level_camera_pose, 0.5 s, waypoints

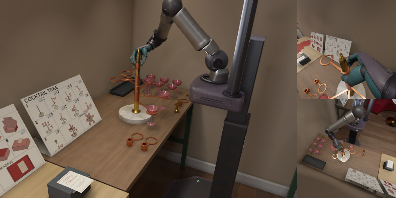R -36 428 1473, -8 74 -67, -99 -1 11, 24, tips 15 27 124, 24 64 126, 6 67 125, -10 43 56, -22 42 51. Base. Camera 775, 2 41 91, 100 -6 0
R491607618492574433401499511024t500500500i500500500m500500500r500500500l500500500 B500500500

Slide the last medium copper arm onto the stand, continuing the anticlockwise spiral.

R491616618492574433401499511009t504531488i497482494m500489496
